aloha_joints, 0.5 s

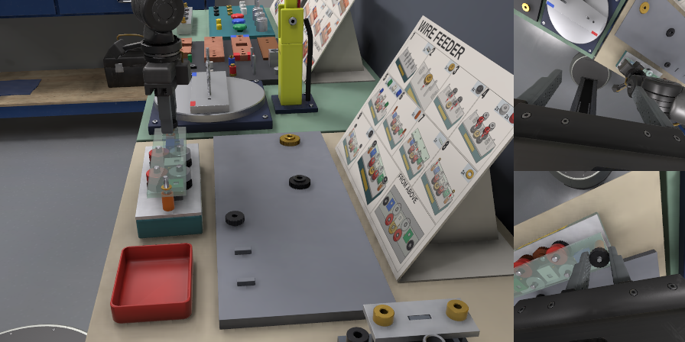R joints 87 22 -112 119 -71 -14 -149, 405 -157 98, 0 0 -100, 43 90 0, 29. L joints 142 -4 -120 96 -49 49 -166, 457 -10 447, 0 0 -100, 0 -100 0, 110. Torso joints 860. Camera 196 -1110 504, 33 82 -47, 93 -38 -2
[2.484, -0.071, -2.094, 1.669, -0.862, 0.850, -2.904, 1.00, 1.516, 0.381, -1.960, 2.075, -1.232, -0.243, -2.602, 0.26, 0.860]

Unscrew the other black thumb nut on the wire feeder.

[2.484, -0.071, -2.094, 1.669, -0.862, 0.850, -2.904, 1.00, 1.516, 0.382, -1.959, 2.074, -1.231, -0.243, -2.603, 0.41, 0.860]
